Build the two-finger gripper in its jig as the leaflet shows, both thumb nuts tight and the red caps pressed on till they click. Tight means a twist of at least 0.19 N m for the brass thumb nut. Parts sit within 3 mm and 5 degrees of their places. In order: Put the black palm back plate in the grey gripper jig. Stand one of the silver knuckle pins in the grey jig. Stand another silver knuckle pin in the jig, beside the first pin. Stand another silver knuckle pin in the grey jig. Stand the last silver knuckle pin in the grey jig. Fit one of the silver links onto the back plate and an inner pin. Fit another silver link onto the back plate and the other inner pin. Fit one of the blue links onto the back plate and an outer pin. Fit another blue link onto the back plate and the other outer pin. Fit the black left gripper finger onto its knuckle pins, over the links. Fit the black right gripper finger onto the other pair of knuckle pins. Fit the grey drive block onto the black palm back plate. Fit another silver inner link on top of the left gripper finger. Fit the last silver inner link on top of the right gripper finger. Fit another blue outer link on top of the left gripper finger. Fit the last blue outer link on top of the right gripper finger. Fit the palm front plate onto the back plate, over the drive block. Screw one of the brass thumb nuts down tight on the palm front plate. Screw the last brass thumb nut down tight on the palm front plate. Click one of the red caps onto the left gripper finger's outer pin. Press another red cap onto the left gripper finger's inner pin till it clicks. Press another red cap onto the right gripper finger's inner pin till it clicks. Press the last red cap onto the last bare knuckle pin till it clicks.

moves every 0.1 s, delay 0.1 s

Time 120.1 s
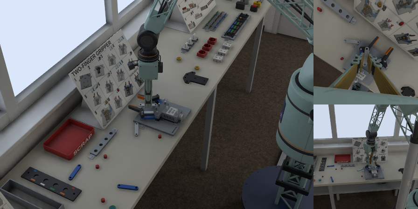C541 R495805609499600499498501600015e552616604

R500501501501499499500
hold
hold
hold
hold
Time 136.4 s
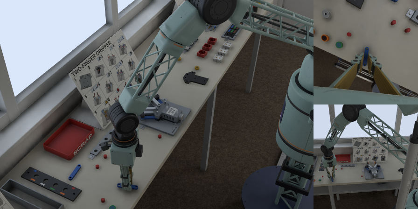C541 R475820506500600500516500599015e544644537

R504478521501499500500
R507487536500498500500
R510494552500497499500
R513494563500496499500
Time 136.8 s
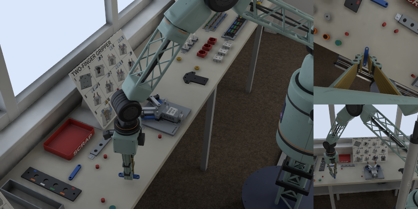C541 R477812514499600500515500599015e547636542

R514494568501496499500
R514495569501496499500
R515495569502496498500
R515495570502496498500
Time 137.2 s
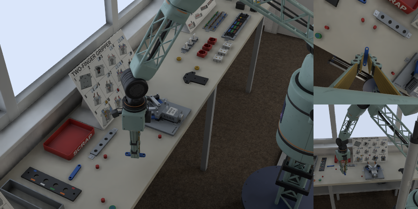C541 R482809541498600498509502600015e547627560

R515495570502496499500
R514495569502497499500
R514495569502497499500
R514495568502496499500
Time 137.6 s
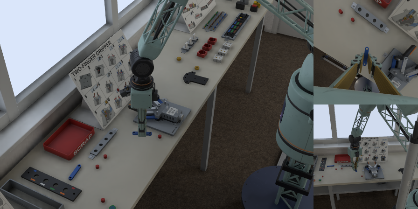C541 R489807569499600498503502600015e549621578

R513495563502496499500
R511496554502497499500
R508497539
R505498525502499499500
